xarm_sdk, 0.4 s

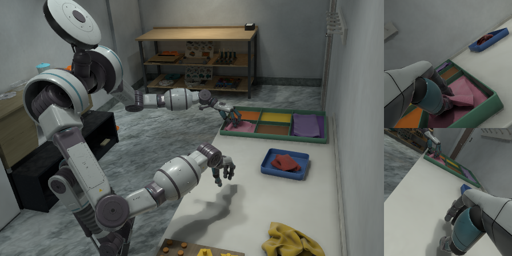R 647 20 68, 4 8 -100, 42 90 8, 41, tips 21 27 153, 30 88 155, 6 88 155. L 632 656 36, 41 -9 -91, -88 20 -42, 0, tips 20 -51 153, 32 -67 156, 6 -76 152. Base. Camera 842 -1306 1024, -21 87 -45, 98 20 -7
right.set_servo_cartesian([647.1, 20.5, 67.8, 175.2, 0.0, 155.0])
right.set_gripper_position(289)
right.move_thumb(21.4, 27.2, 152.9)
right.move_index(29.7, 88.0, 154.7)
right.move_middle(5.8, 88.3, 154.7)
left.set_servo_cartesian([632.1, 656.4, 35.9, -155.2, 0.0, -103.0])
left.set_gripper_position(0)
left.move_thumb(19.6, -51.2, 153.1)
left.move_index(31.9, -66.6, 156.2)
left.move_middle(6.2, -75.8, 151.8)
base.move(0.0, 0.0, 0.0)

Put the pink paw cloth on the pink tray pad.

right.set_servo_cartesian([647.2, 20.5, 67.7, 175.2, 0.0, 155.0])
right.set_gripper_position(293)
right.move_thumb(21.3, 27.9, 152.7)
right.move_middle(5.8, 88.3, 154.9)
left.set_servo_cartesian([634.2, 655.0, 36.5, -156.9, 0.2, -103.0])
left.move_thumb(22.6, -58.2, 149.1)
left.move_index(29.9, -60.6, 153.2)
left.move_middle(6.2, -72.8, 152.8)
base.move(0.1, -0.2, 0.0)
